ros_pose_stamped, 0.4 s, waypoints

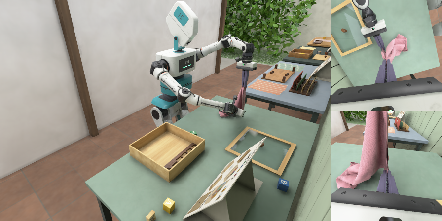R 610 86 62, 7 85 -52, 100 -8 0, 3. L 577 124 273, 8 -2 -100, -97 23 -9, 3. Base. Camera 1051 -1226 801, -60 64 -48, 74 67 -3
right_pose: {position: {x: 0.6103, y: 0.0860, z: 0.0622}, orientation: {x: -0.642, y: -0.590, z: -0.360, w: 0.330}}
right_gripper: {position: 0.0032}
left_pose: {position: {x: 0.5771, y: 0.1243, z: 0.2734}, orientation: {x: -0.621, y: 0.783, z: -0.033, w: 0.027}}
left_gripper: {position: 0.0032}
base: {forward: 0.0000, left: 0.0000, turn_left: 0.000}

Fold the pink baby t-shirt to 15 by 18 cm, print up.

right_pose: {position: {x: 0.5891, y: 0.0447, z: 0.0919}, orientation: {x: -0.666, y: -0.620, z: -0.304, w: 0.282}}
right_gripper: {position: 0.0059}
left_pose: {position: {x: 0.5579, y: 0.1264, z: 0.2891}, orientation: {x: -0.638, y: 0.770, z: -0.027, w: 0.021}}
left_gripper: {position: 0.0013}
